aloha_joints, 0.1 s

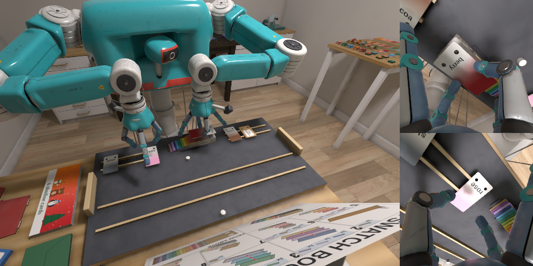R joints 69 38 -66 114 78 -95 -2, 369 -102 93, 0 0 -100, 0 100 0, 45, tips 0 -29 123, 96 0 108, 0 29 123, -92 0 112. L joints 69 37 -70 118 -104 93 92, 345 95 76, 0 0 -100, 100 0 0, 31, tips 0 23 122, 85 0 118, 0 -21 122, -78 0 121. Torso joints 480. Base. Camera 825 -70 495, -72 23 -65, 31 95 -1
[1.198, 0.638, -1.216, 2.053, -1.819, 1.628, 1.612, 0.24, 0.000, 0.023, 0.122, 0.085, 0.000, 0.118, 0.000, -0.021, 0.122, -0.078, 0.000, 0.121, 1.207, 0.660, -1.156, 1.998, 1.355, -1.654, -0.041, 0.36, 0.000, -0.029, 0.123, 0.096, 0.000, 0.108, 0.000, 0.029, 0.123, -0.092, 0.000, 0.112, 0.480, 0.000, 0.000, 0.000]

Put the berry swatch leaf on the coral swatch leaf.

[1.189, 0.636, -1.224, 2.050, -1.831, 1.621, 1.608, 0.13, 0.000, 0.017, 0.120, 0.086, 0.000, 0.117, 0.000, -0.013, 0.118, -0.077, 0.000, 0.121, 1.207, 0.659, -1.156, 1.998, 1.355, -1.654, -0.041, 0.36, 0.000, -0.029, 0.123, 0.096, 0.000, 0.109, 0.000, 0.029, 0.123, -0.096, 0.000, 0.108, 0.480, 0.000, 0.000, 0.000]
